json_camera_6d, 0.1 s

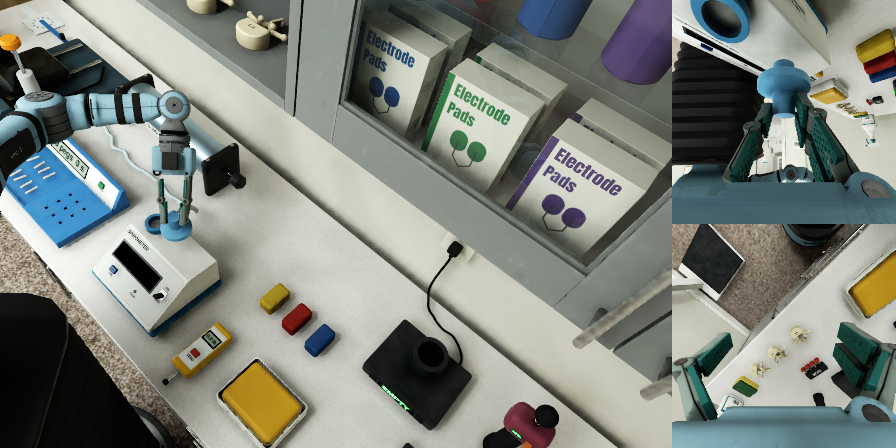R -66 461 690, -13 59 80, -5 -81 59, 120. L -350 -18 1040, -5 99 13, 99 4 11, 28. Camera 1957, 13 -59 -80
{"right": {"position": [-0.066, 0.461, 0.690], "rotation": [-0.991, -0.035, -0.132, -0.050, -0.808, 0.587], "gripper": 0.120}, "left": {"position": [-0.350, -0.018, 1.040], "rotation": [-0.104, -0.133, 0.986, 0.993, 0.038, 0.110], "gripper": 0.028}}

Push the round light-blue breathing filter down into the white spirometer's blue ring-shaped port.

{"right": {"position": [-0.066, 0.461, 0.690], "rotation": [-0.991, -0.034, -0.132, -0.050, -0.808, 0.588], "gripper": 0.120}, "left": {"position": [-0.388, -0.045, 1.049], "rotation": [-0.020, -0.128, 0.992, 0.987, 0.158, 0.040], "gripper": 0.018}}
